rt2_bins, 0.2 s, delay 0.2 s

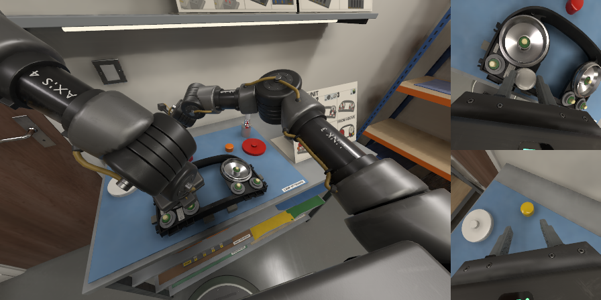R 682 116 106, 35 56 -75, 82 -56 -4, 57. L 383 37 115, 34 2 -94, 42 -90 13, 41. Base. Head -14 43. Camera 130 -21 519, 71 -18 -68, -25 -97 0

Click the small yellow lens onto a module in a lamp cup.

0 138 141 117 130 126 128 122 128 128 127 128 128 128 181 128 128 128 128 128
